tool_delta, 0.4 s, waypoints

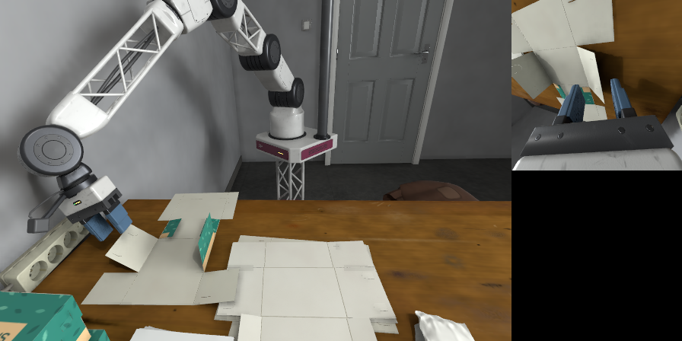R -327 328 453, 37 93 -2, -93 37 6, 44. Camera 403, -3 43 90, 100 7 0

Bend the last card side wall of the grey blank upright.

R500497545507500500471
